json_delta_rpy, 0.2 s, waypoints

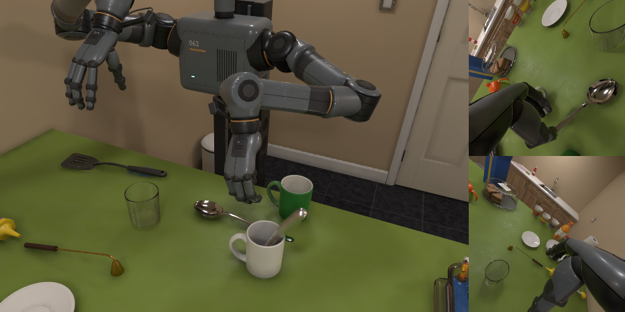R 576 -40 308, 0 0 -100, 100 0 0, 96, tips 17 -13 122, 29 106 124, 6 107 125, -18 107 121. L 532 299 129, -35 23 -91, -94 -5 34, 28, tips 17 -25 123, 25 -69 124, 6 -69 124, -15 -69 121. Camera 1158 544 628, -78 -35 -53, -42 91 2

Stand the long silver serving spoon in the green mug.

{"right": {"position": {"x": -0.1, "y": 0.2, "z": 0.1}}, "left": {"position": {"x": -12.6, "y": -9.2, "z": -16.5}, "rotation": {"roll": -8.8, "pitch": 1.1, "yaw": 1.4}, "thumb": {"thumb_x": 0.1, "thumb_y": 0.3, "thumb_z": 0.0}, "index": {"index_x": -0.2, "index_y": -0.1, "index_z": 0.0}, "middle": {"middle_x": 0.0, "middle_y": 0.8, "middle_z": 0.0}, "ring": {"ring_x": -0.5, "ring_y": -0.2, "ring_z": 0.1}}}
